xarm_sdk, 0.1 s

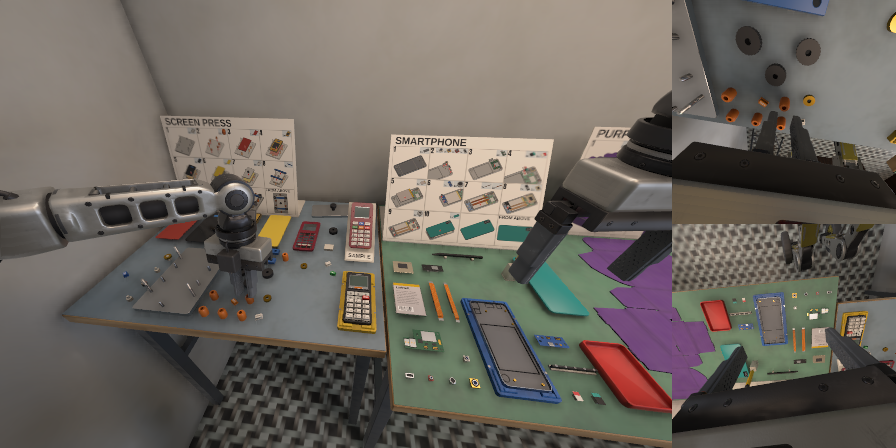R 289 -277 250, 0 0 -100, 0 100 0, 110. L 425 178 49, -20 7 -98, -21 -98 -2, 19. Base. Camera 127 -3 442, 80 -3 -60, -3 -100 0
right.set_servo_cartesian([289.0, -277.0, 249.8, 180.0, 0.0, -180.0])
right.set_gripper_position(850)
left.set_servo_cartesian([425.3, 177.7, 49.0, -178.7, 12.2, -11.9])
left.set_gripper_position(149)
base.move(0.0, 0.0, 0.0)

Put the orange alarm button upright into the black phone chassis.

right.set_servo_cartesian([289.0, -276.9, 250.0, 180.0, 0.0, -180.0])
left.set_servo_cartesian([424.8, 202.1, 46.9, -179.7, 13.5, -30.3])
base.move(0.0, -0.1, 0.0)
